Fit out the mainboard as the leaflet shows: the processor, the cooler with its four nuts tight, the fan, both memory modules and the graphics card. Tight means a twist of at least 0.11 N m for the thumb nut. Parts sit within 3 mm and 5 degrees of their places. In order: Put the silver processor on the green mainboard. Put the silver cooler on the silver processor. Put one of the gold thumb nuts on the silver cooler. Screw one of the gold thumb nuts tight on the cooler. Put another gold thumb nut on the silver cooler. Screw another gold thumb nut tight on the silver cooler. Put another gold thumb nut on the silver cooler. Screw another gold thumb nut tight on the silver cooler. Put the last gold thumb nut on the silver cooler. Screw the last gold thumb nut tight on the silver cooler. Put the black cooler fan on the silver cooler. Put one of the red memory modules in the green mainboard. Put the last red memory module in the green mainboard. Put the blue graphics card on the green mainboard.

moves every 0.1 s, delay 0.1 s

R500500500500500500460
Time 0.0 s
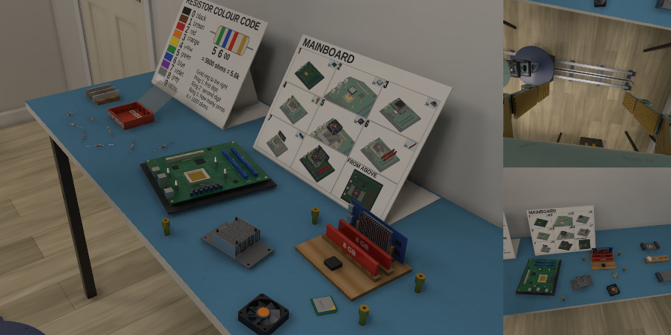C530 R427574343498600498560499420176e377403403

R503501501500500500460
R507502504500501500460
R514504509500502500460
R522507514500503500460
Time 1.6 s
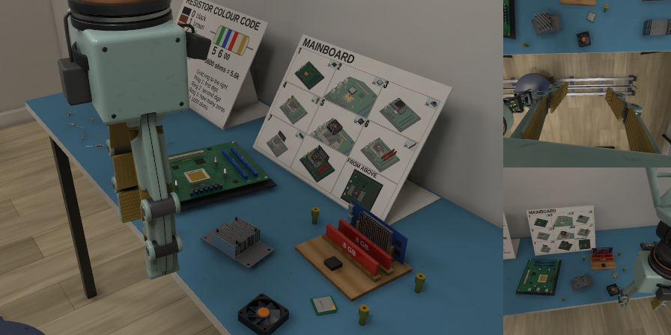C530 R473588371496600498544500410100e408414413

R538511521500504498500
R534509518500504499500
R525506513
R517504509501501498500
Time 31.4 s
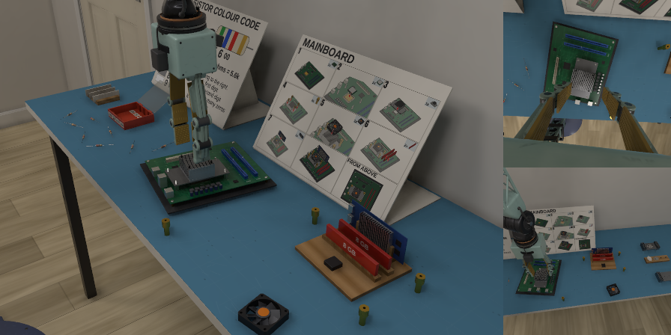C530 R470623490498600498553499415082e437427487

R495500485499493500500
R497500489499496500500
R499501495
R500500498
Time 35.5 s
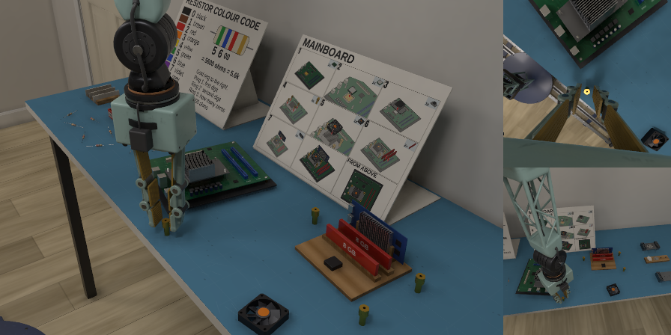C530 R461642454500600497594499466032e450442455

hold
hold
hold
hold
R500500500500500500496
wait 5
R501497500
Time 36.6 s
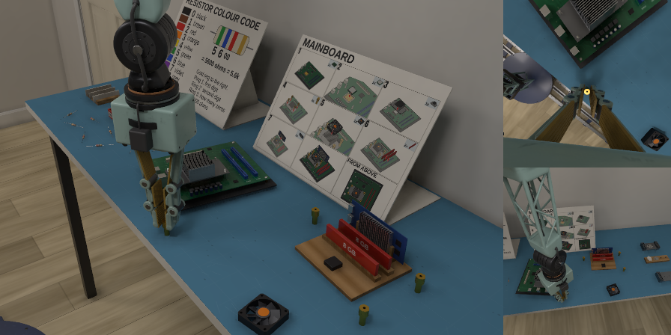C530 R461642454500600497594499466014e450442455

R501493500
R500485501
R500479501
R499474501
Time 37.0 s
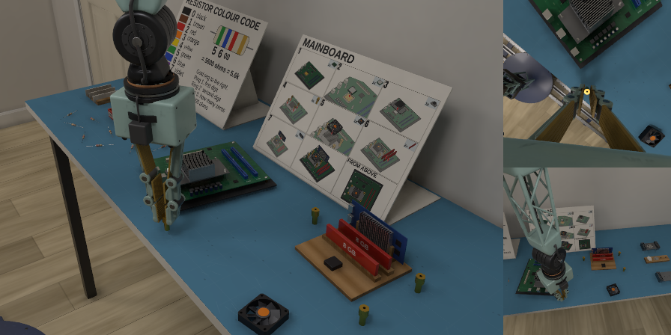C530 R461638454500600497594499466014e448439456

R499472501
R499473507
R501476514
R502483523
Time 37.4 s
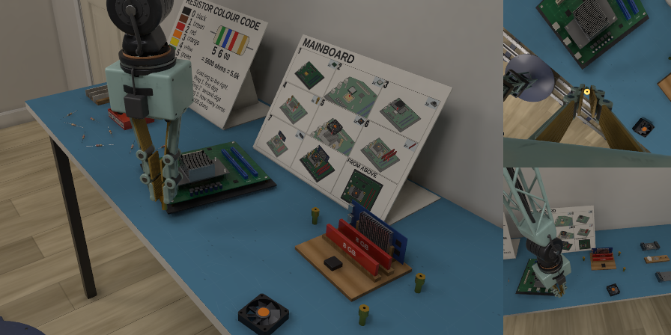C530 R461627456500600497594499466014e440429458

R501491528
R501497531
R501500532
R501500532
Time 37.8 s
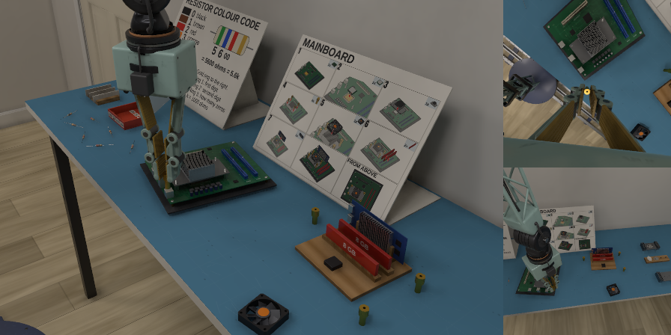C530 R461623467500600496594499466014e436425468

R501499531
R501499531
R501501530
R502508523
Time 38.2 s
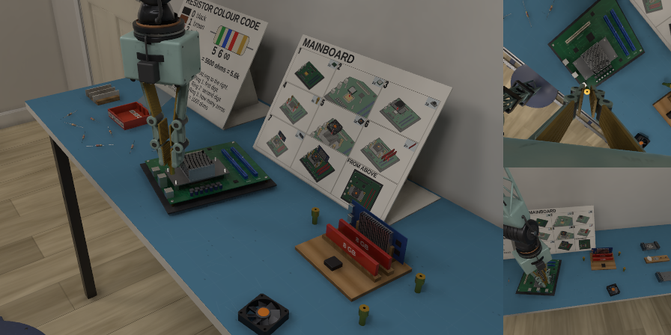C530 R462623480500600496594499466014e436425478

R502515513
R501515505
R500511500
hold
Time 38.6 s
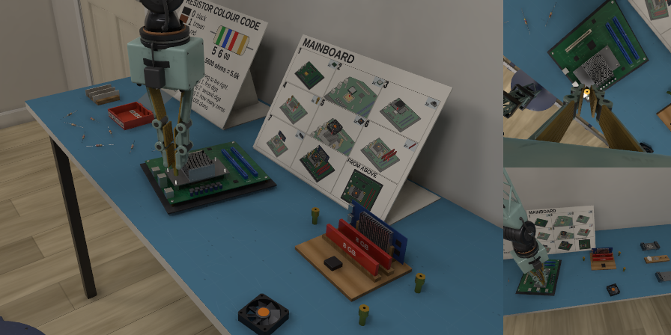C530 R463628485499600497594500466014e439429484

hold
hold
R500500500
hold
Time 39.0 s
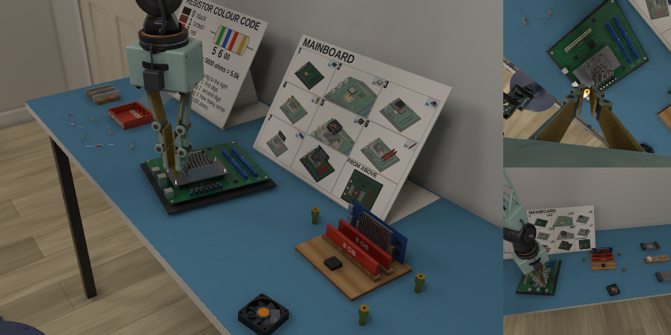C530 R463629485500600497594499466014e440430483

hold
R500500500
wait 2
R500501500
hold
R500501499
R500501499
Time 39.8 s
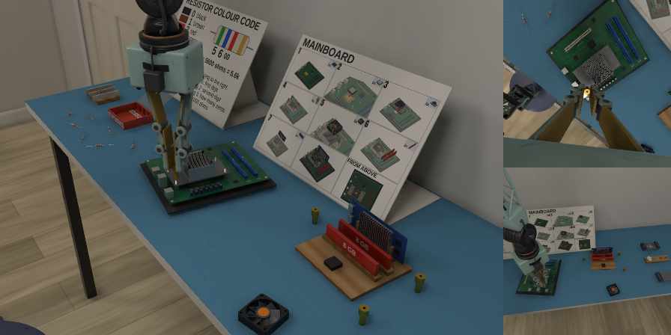C530 R463629485500600497594499466014e441430483

hold
R500502500
hold
R500502500
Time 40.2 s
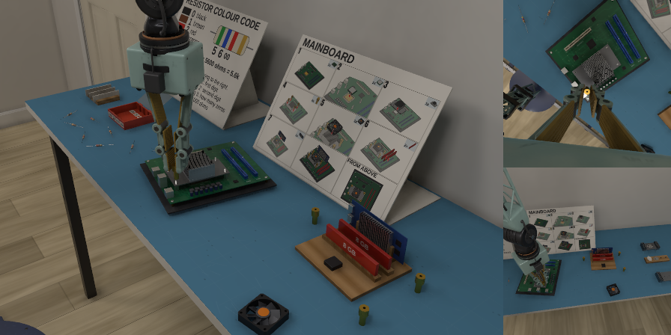C530 R463630485500600497594499466014e441431483

R499502500
R499502500
R500502500
R500502500
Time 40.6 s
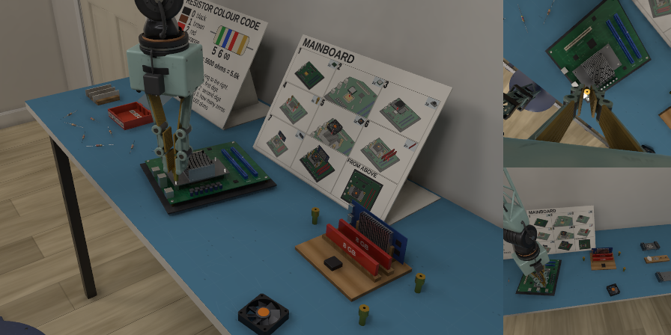C530 R462631485500600497594499466014e442431483

R500503500
hold
R500502501
R500502501
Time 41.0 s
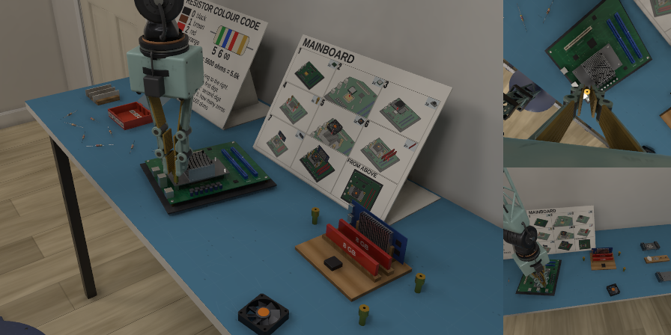C530 R462632485500600497594499466014e442432483

R501502500
R501502500
R500500500
hold
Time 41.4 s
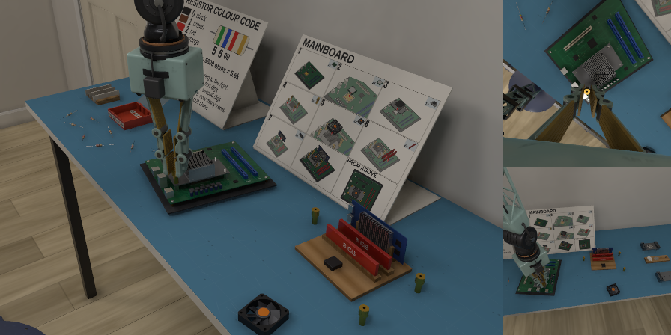C530 R462632485499600497594500466014e443433483

hold
hold
hold
hold
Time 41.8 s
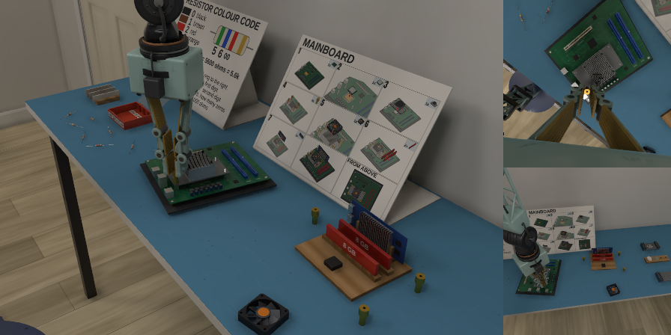C530 R462632485500600497594499466014e443433483

R501500500500500500514
R501500500500500500505
hold
hold
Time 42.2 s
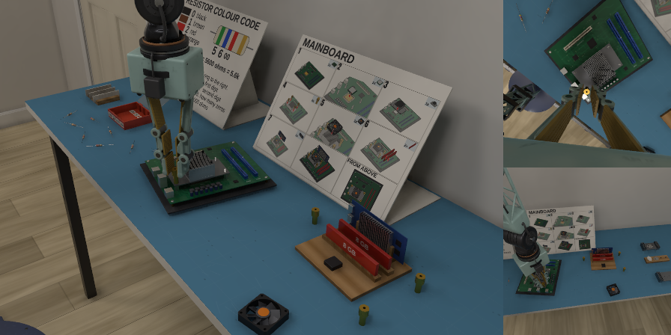C530 R463632485500600497594499466026e443433483

hold
hold
hold
R500500500
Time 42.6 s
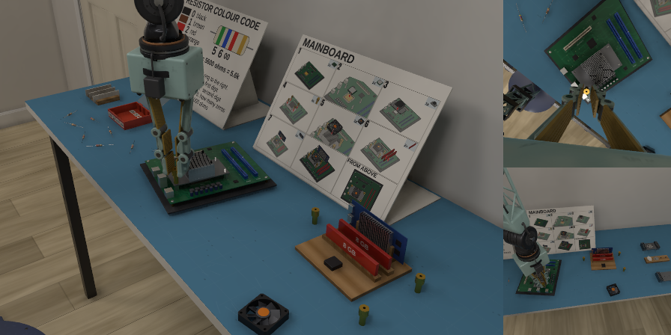C530 R463632485500600497594499466019e443433483

R500499501
R500498501
R499497500
hold
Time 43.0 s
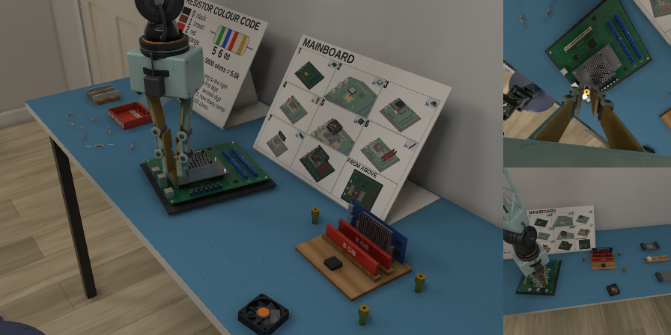C530 R463632485500600497594499466019e443432484

R500500500
hold
hold
hold
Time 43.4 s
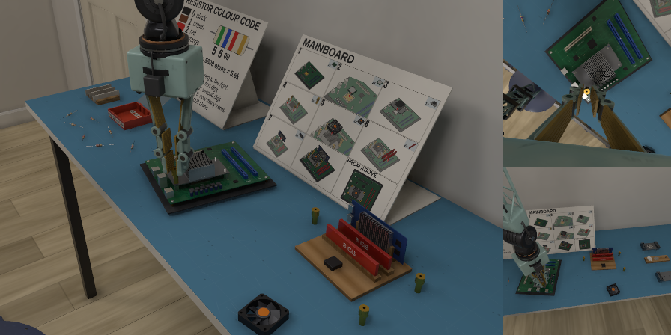C530 R462632485500600497594499466019e442432484

hold
R500500500500500500481
hold
hold
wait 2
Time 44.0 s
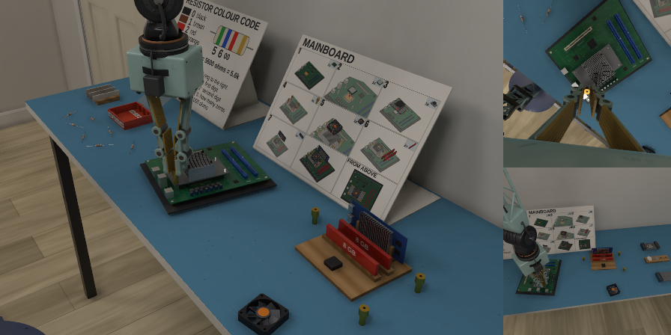C530 R462632485500600497594499466013e442432484

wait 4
R500500500500503500500
R500500500500509500500
R500500500500514500500
R500500500500516500500
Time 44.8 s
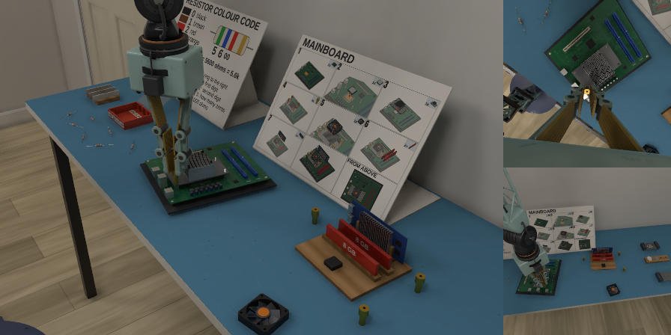C530 R462632485500600497592499461013e442432484

R500500500500516500500
R500500500500516500500
R500500500500516500500
R500500500500516500500
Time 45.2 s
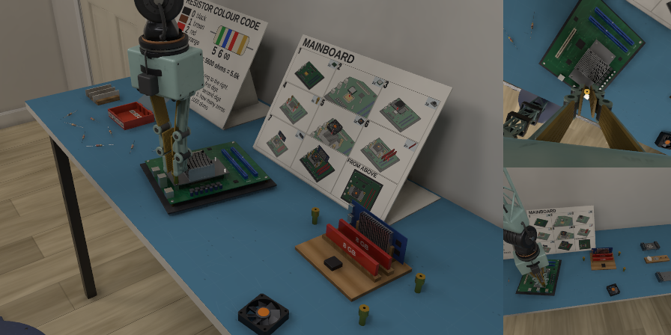C530 R462632485499600497580499440013e442432484

R500500500500516500500
R500500500500515500500
R500500500500515500500
R499500500500516500500
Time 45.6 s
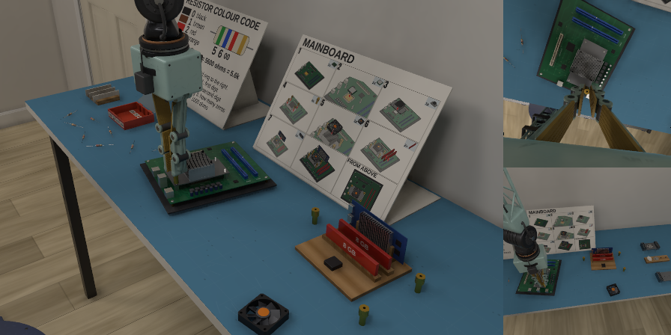C530 R462632485498600498564499423013e442432483

R499500500500516500500
R499500500500516500500
R500499500500516501500
R500499500500515501500
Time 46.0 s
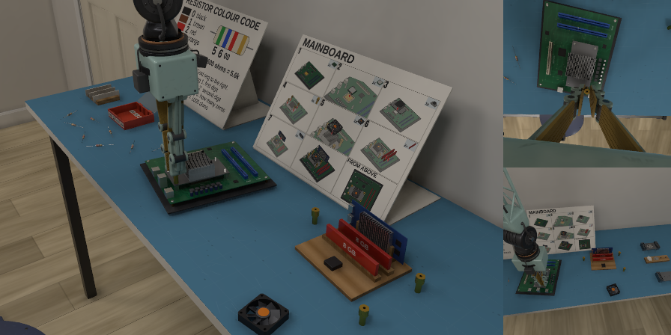C530 R462632485498600498545499411013e442432483

R500499500500516500500
R500499500500516499500
R500499500500513500500
hold
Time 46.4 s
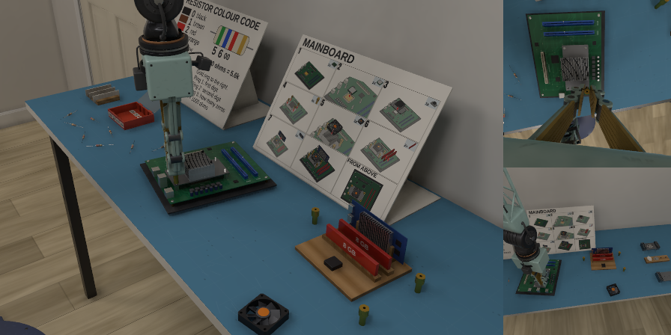C530 R462632485498600499523499403013e442432483

hold
hold
R500499500500507500500
R500499500500521500500
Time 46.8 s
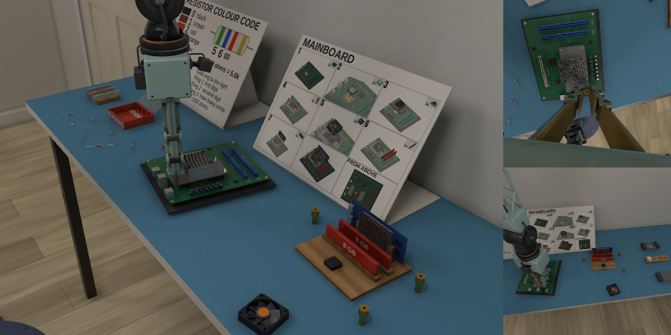C530 R462632485497600499518499402013e442432483

R500499500500532500500
R500499500500536500500
R500499500500537500500
R500499500500537500500
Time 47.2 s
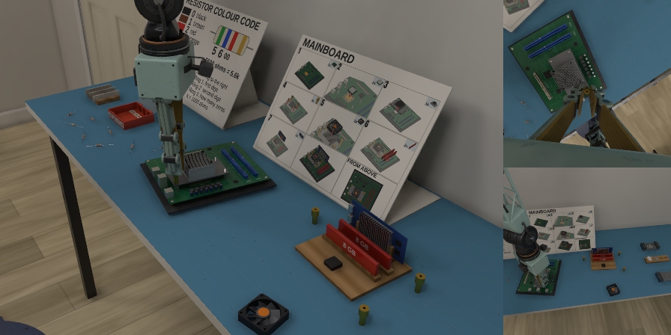C530 R461632485497600500478499402013e442432483

R500499500500537500500
R500499500500536500500
R499499500500536500500
R499499500500537500500
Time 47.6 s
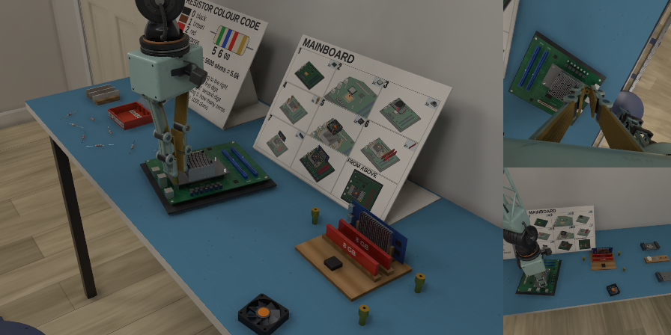C530 R461632485497600501431499428013e442432483

R499499500500536500500
R499499500500536500500
R500499500500536500500
R500499500500536501500
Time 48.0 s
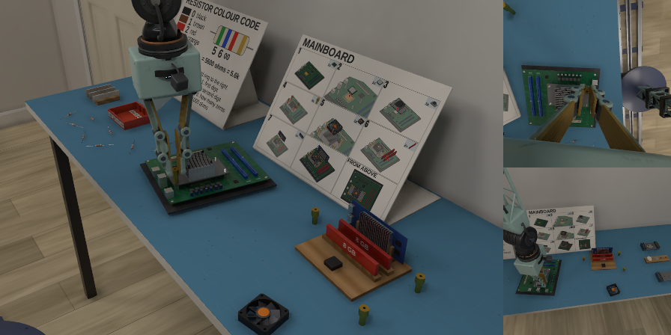C530 R461632485499600503404500473013e442432483

R500499500500536500500
R500499500500536500500
R499499500500536500500
R500499500500537500500
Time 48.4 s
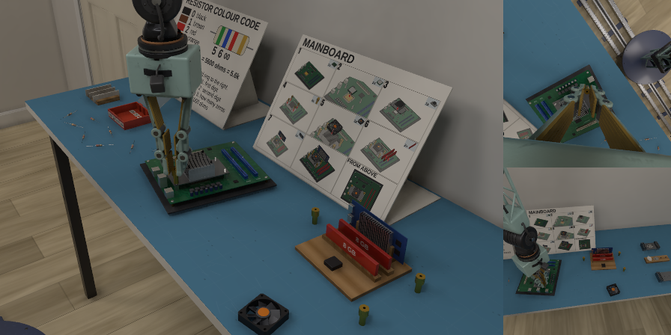C530 R461632486500600503403499526013e442432483

R500499500500537500500
R500499500500537500500
R500499501500536500500
R500499501500527500500
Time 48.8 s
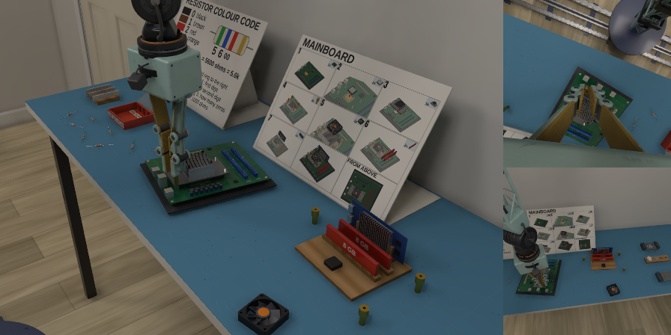C530 R461632486502600503430499572013e442432483

R500499500500513500500
hold
hold
R500500500500500500514
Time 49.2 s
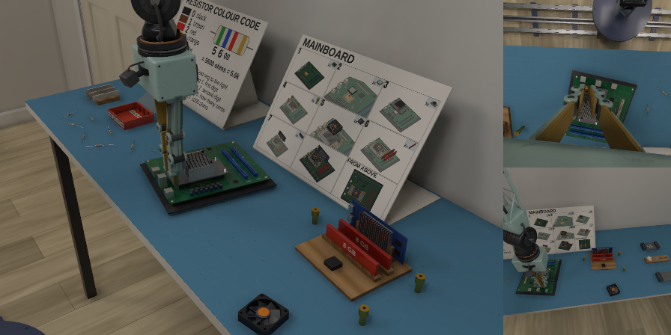C530 R461632486502600502450499587013e442432483

R500500500500500500509
hold
hold
hold
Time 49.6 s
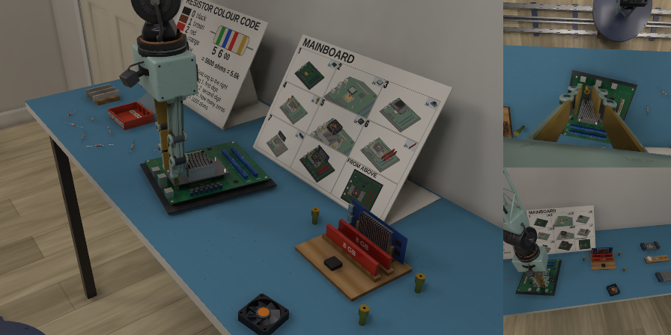C530 R461632486502600502450499587022e442432483

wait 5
R500499500
hold
hold
hold
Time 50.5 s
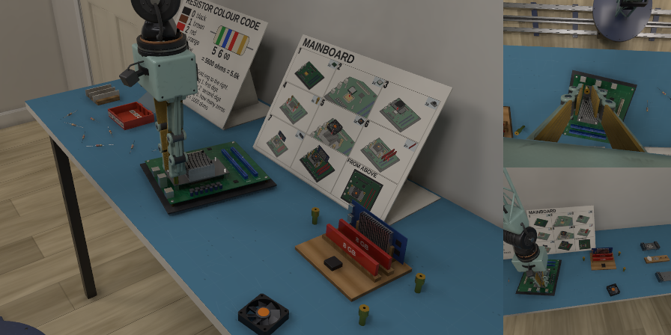C530 R461631486502600502450499587022e442432483

R500500500500497500500
R500500500500484500500
R500500500500471500500
R500500501500465500500
R500500501500464500500
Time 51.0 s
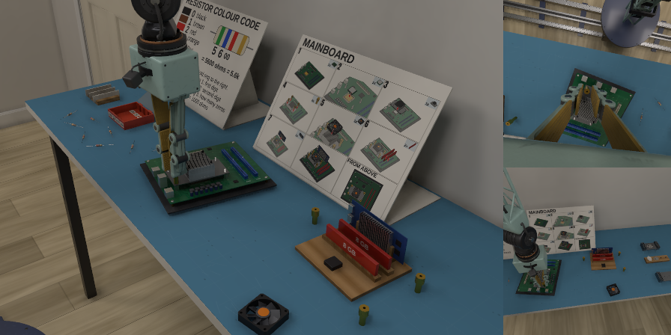C530 R461631486502600503433499574022e442432483

R501500501500464500500
R501500500500464500500
R500500500500464500500
R500500500500464500500
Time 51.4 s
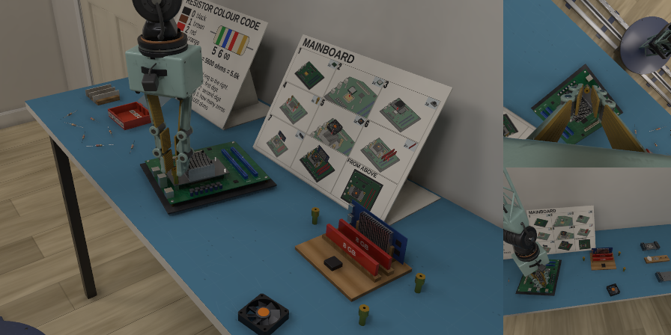C530 R461631486500600503405499530022e442432483

R500500500500464500500
R500500500500464500500
R500500500500464500500
R500500500500464500500
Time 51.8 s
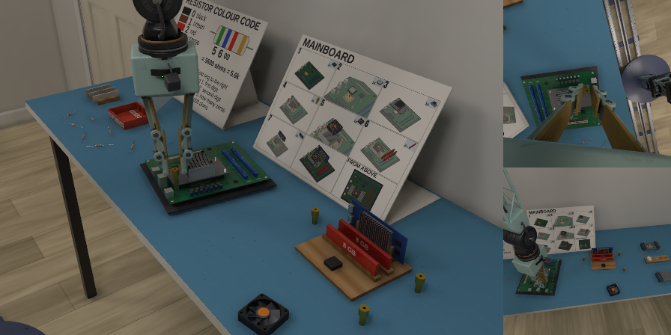C530 R461631486499600503403499478022e442432483

R501500500500464501500
R500500500500465501500
R500500500500464500500
R500500500500464500500
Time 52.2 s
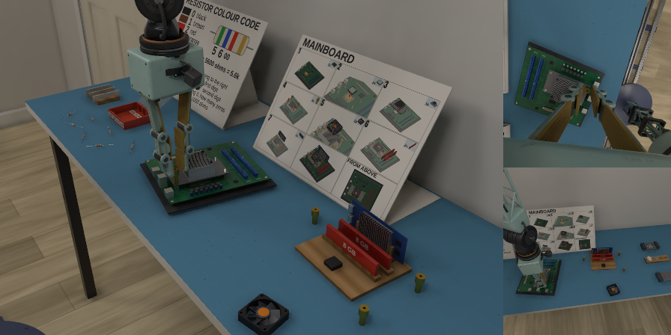C530 R461631485497600502427499432022e442432483

R500500500500464500500
R500501499500465500500
R500500499500465500500
R500500500500464500500
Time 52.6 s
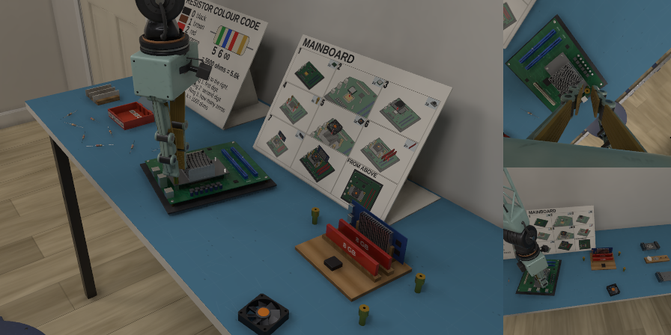C530 R461631485497600500471499404022e442432483

R500500501500464500500
R500500500500464500500
R500500500500464500500
R500500500500469500500
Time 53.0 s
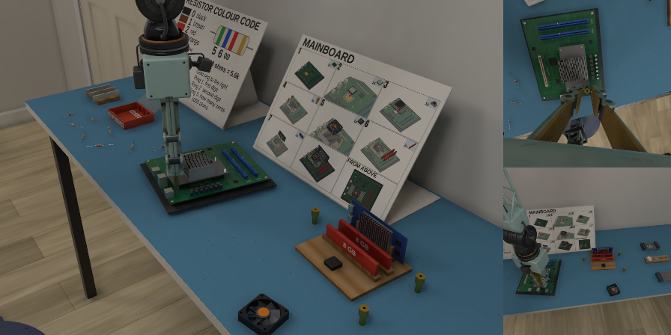C530 R461631485497600498523499403022e442432484

R500500500500483500500
hold
hold
hold
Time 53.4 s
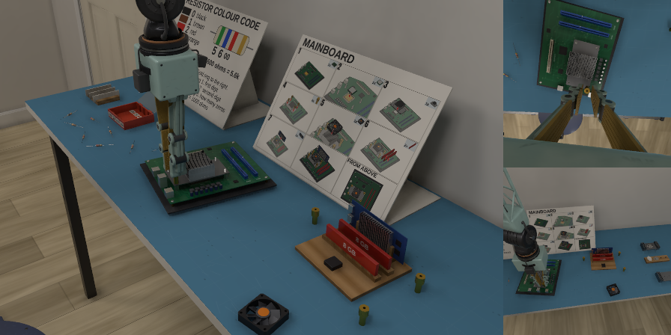C530 R462631484498600498550499413022e442432484

hold
R500500500500500500477
hold
hold
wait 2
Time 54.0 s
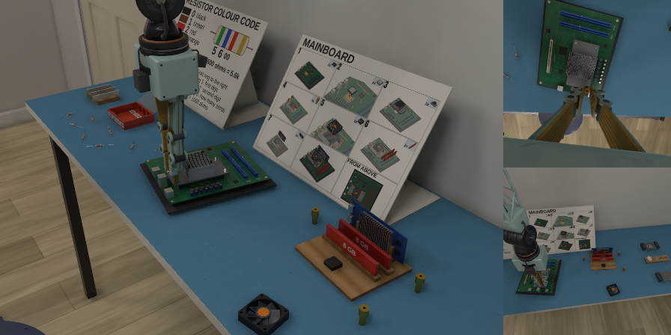C530 R462631485498600498550499413014e442432484

hold
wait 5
R500500500500506500500
R500500500500519500500
R500500500500530500500
